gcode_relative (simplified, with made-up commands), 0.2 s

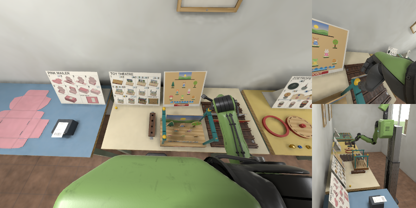R 448 -342 1086, 7 -3 -100, 72 -69 7, 32, tips 15 23 124, 24 69 125, 6 70 125, -10 40 66. Base. Camera 117 2 1650, 51 2 -86, 3 -100 0

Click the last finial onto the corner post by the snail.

G91 G1 X0.0 Y0.0 Z0.0 A0.0 B0.0 C0.0 S31.9
M100 (base) 0.0 0.0 1.1
